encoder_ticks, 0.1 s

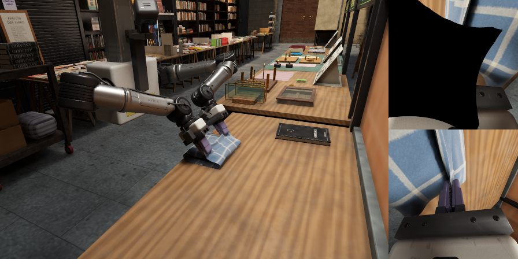R joints 114 41 -122 119 57 -59 -4, 560 -177 54, 63 4 -77, 77 5 63, 3. L joints 103 18 -106 109 56 -71 12, 549 -13 56, 63 -11 -77, -77 -5 -63, 3. Torso joints 156. Camera 949 -854 472, -50 77 -40, 85 53 -3
3347,2517,665,3397,2693,1374,2008,3,3220,2251,844,3287,2691,1237,2180,3,156

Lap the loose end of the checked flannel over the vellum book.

3350,2519,666,3404,2694,1370,2008,5,3223,2251,846,3292,2692,1232,2183,5,156
